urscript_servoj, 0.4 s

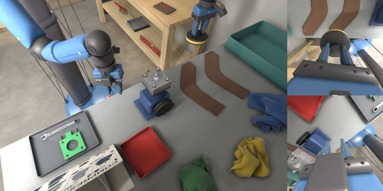R joints -6 15 104 0 -115 69, 523 -172 1054, 9 1 -100, -89 -44 -8, 36. L joints 8 49 57 0 -105 135, 688 298 1107, 0 0 -100, -60 -80 0, 36. Torso joints 829. Base. Camera 827 -452 1589, -29 49 -82, 86 51 0
servoj([-0.1002, 0.2657, 1.8192, -0.0034, -1.9985, 1.2115]) # right
rq_move(157) # right
servoj([0.1360, 0.8521, 0.9886, 0.0029, -1.8404, 2.3574]) # left
rq_move(157) # left
set_torso([0.829])
set_base([0.000, 0.000, 0.0000])

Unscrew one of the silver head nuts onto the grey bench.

servoj([-0.2208, 0.4012, 1.7237, -0.0013, -1.9969, 2.1272]) # right
rq_move(181) # right
rq_move(255) # left
set_base([0.000, 0.000, 0.0005])
